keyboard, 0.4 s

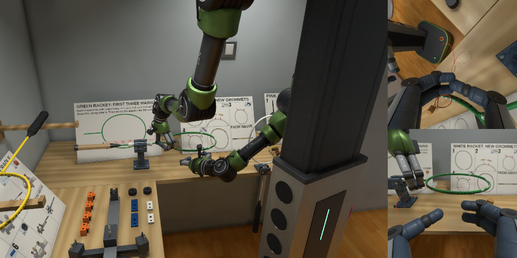R 21 650 1121, -19 24 95, 97 -10 22, 29, tips 0 -23 130, 12 22 131, -12 22 131. L -104 661 1192, 26 94 -22, -71 34 62, 0, tips 0 4 128, 12 -4 131, -12 -4 131. Base. Camera 1561, 1 42 91, 100 -3 0

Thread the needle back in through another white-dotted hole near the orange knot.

L> f1 w1
